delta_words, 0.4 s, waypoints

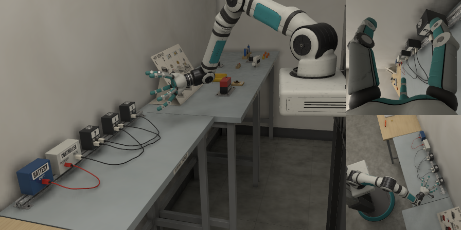R -116 439 1615, -95 15 -25, 28 74 -61, 158, tips 0 -90 146, 86 -28 146, 53 73 146, -53 73 146, -85 -27 147. Base. Camera 610, -2 33 94, 100 7 0

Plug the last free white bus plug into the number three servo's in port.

done
